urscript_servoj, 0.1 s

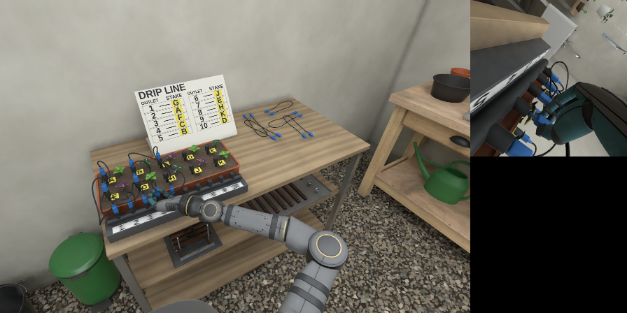R joints 69 81 91 115 -28 0 -138, 589 110 941, 98 17 -11, -16 99 5, 7, tips 10 29 104, 18 48 106, 3 50 105. Torso joints 419. Base. Camera -22 106 1544, 71 -32 -63, -40 -91 0
servoj([1.2021, 1.4155, 1.5842, 2.0150, -0.4844, 0.0036, -2.4042])
rq_move(233)
set_thumb([0.010, 0.029, 0.104])
set_index([0.018, 0.048, 0.106])
set_middle([0.003, 0.050, 0.105])
set_torso([0.419])
set_base([0.000, 0.000, 0.0000])

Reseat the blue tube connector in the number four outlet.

servoj([1.2020, 1.4123, 1.5870, 2.0127, -0.4825, 0.0059, -2.4019])
rq_move(255)
set_thumb([0.015, 0.052, 0.095])
set_index([0.017, 0.032, 0.099])
set_middle([0.004, 0.042, 0.102])
